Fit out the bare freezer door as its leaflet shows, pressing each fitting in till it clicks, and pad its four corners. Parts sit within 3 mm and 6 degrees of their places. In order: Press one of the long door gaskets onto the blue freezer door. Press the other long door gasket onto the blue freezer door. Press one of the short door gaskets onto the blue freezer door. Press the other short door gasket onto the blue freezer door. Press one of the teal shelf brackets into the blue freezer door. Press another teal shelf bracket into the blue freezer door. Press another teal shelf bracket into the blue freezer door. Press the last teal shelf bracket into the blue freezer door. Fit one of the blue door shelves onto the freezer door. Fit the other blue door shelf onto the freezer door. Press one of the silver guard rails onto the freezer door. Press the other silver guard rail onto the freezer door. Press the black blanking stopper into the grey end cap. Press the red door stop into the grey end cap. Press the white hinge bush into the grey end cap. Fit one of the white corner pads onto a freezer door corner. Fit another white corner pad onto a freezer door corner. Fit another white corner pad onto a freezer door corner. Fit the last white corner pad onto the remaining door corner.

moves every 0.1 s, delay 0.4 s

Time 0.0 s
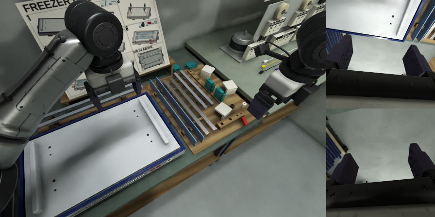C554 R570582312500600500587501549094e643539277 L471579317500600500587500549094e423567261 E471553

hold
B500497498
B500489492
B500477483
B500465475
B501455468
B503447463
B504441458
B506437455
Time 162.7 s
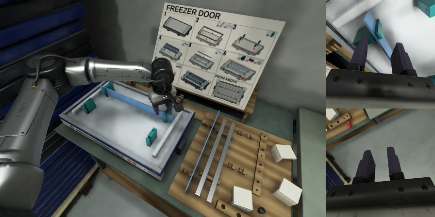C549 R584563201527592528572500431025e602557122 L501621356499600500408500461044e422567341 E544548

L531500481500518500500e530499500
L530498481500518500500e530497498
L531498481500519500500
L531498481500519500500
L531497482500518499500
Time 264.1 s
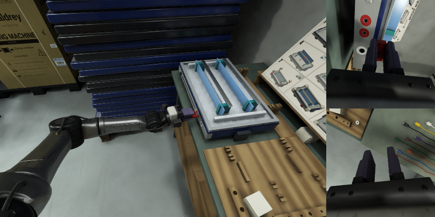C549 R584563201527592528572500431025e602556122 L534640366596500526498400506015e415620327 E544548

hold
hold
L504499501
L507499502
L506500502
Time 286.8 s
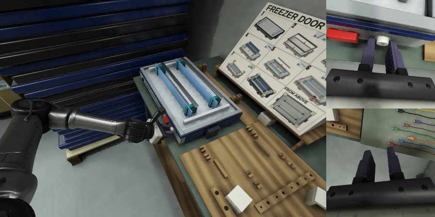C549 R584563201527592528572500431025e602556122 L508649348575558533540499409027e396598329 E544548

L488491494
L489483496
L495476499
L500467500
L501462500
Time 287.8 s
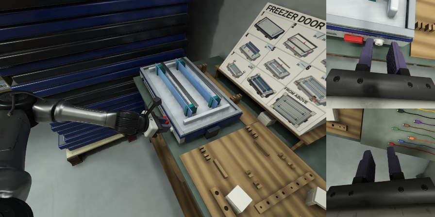C549 R584563201527592528572500431025e602556122 L504632347575558533541499409028e390590328 E544548

L500494500
hold
hold
hold
B499498494
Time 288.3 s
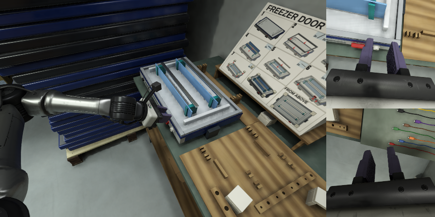C549 R584563201527592528572500431025e602556122 L504617346575558533540499409028e388584328 E544548

B498496482
B497493468
B496490456
B496488446
B496486437
B495484430
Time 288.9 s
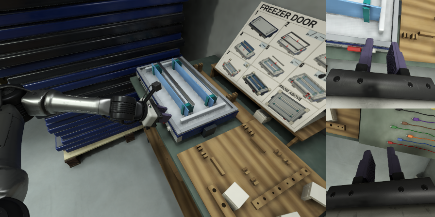C549 R584563201527592528572500431025e603556123 L504617347575558533540499409028e387584327 E544548

B496482425
B497481423
B498482423
B499483426
B500484432
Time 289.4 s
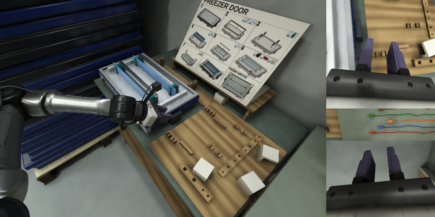C549 R584563201527592528572500431025e604556126 L504617347575558533540499409028e384584327 E544548

B501485439
B502488448
B502491459
B501494472
B500496485
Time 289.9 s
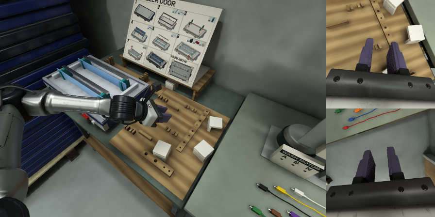C549 R584563201527592528572500431025e603556125 L504617346575558533540499409028e385584327 E544548

hold
hold
hold
hold
hold
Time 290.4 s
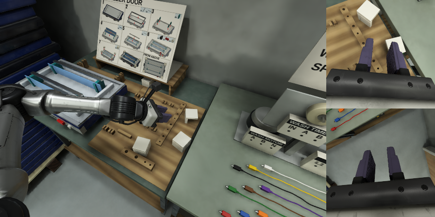C549 R584563201527592528572500431025e602556122 L504617346575558533541499409028e388584328 E544548

L495504511500497501540
L490507525499495501540
L486509535499493502540
L483511540499491502540
L482512544499490502540
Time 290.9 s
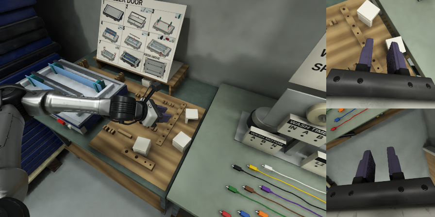C549 R584563201527592528572500431025e602556122 L504617347575558533541499409028e388584328 E544548

L481513546499489503500
L481512547498489503500
L481512547498489502500
L480513547498489502500
L479513546499490502500
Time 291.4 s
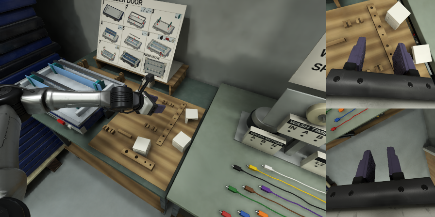C549 R584563201527592528572500431025e602556122 L496623368567561543554499416055e387583327 E544548

L479513547499490502500
L480513547498489502500
L480513547498489502500
L480512546498489502500
L481512544498490502500e520506509
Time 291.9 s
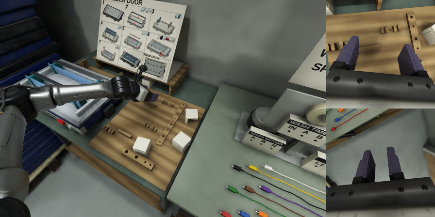C549 R584563201527592528572500431025e602556122 L485629393555565552570499428073e389585329 E544548

L483512541498490502500e522504510
L486511535498491502500e521506508
L490511528499493502500
L495514520499496501500
L500514515
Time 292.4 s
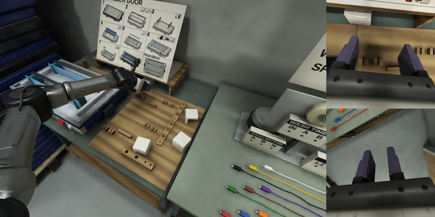C549 R584563201527592528572500431025e602557122 L474637417542569559582499443073e397589332 E544548

L501510508
hold
hold
hold
hold
